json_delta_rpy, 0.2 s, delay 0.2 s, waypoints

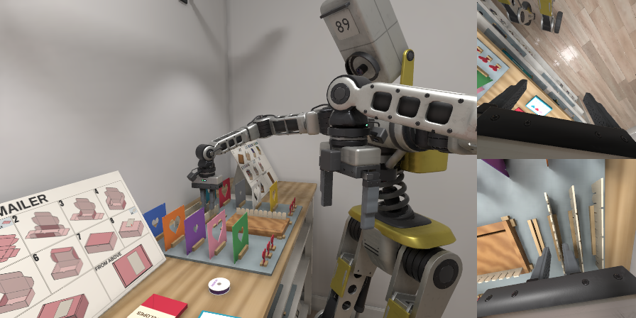R 474 -389 70, -1 0 -100, 81 -58 0, 24. L 320 240 252, 0 0 -100, 0 100 0, 110. Base. Camera 642 678 441, -26 -95 -17, -96 27 -2

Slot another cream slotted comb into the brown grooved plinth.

{"right": {"position": {"x": 2.3, "y": -0.9, "z": -32.6}, "rotation": {"roll": 0.0, "pitch": -0.2, "yaw": -0.1}}, "left": {"position": {"x": 0.5, "y": -0.1, "z": 0.1}, "rotation": {"roll": -0.2, "pitch": -0.2, "yaw": 0.2}}, "base": {"forward": 0.1, "left": 0.0, "turn_left": 0.0}}
